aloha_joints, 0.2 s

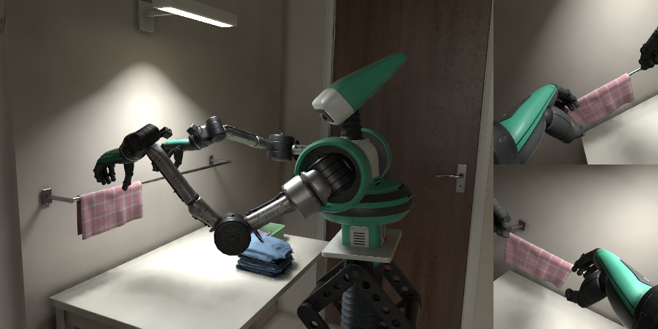R joints 95 -1 -75 75 34 -78 79, 592 169 1173, 35 22 -91, 94 -3 35, 37, tips 15 21 124, 21 73 125, 4 73 125, -13 73 122, -27 75 109. L joints 54 23 17 90 -142 93 171, 603 367 1169, 30 -26 -92, -94 8 -33, 37, tips 15 -21 124, 21 -73 125, 4 -73 125, -13 -74 122, -27 -76 109. Torso joints 295. Base. Camera -242 1321 1414, 42 -90 -15, -91 -42 1
[0.934, 0.400, 0.291, 1.577, -2.473, 1.631, 2.984, 0.39, 0.015, -0.021, 0.124, 0.021, -0.073, 0.125, 0.004, -0.073, 0.125, -0.013, -0.074, 0.122, -0.027, -0.076, 0.109, 1.664, -0.017, -1.309, 1.316, 0.602, -1.357, 1.381, 0.39, 0.015, 0.021, 0.124, 0.021, 0.073, 0.125, 0.004, 0.073, 0.125, -0.013, 0.073, 0.122, -0.027, 0.075, 0.109, 0.295, 0.000, 0.000, 0.000]

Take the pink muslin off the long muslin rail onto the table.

[1.000, 0.413, 0.266, 1.464, -2.493, 1.583, 2.960, 0.39, 0.015, -0.021, 0.124, 0.021, -0.073, 0.125, 0.004, -0.073, 0.125, -0.013, -0.074, 0.122, -0.027, -0.075, 0.109, 1.724, -0.074, -1.368, 1.179, 0.656, -1.284, 1.394, 0.39, 0.015, 0.021, 0.124, 0.021, 0.073, 0.125, 0.004, 0.073, 0.125, -0.013, 0.074, 0.122, -0.027, 0.076, 0.109, 0.294, 0.000, 0.000, 0.000]
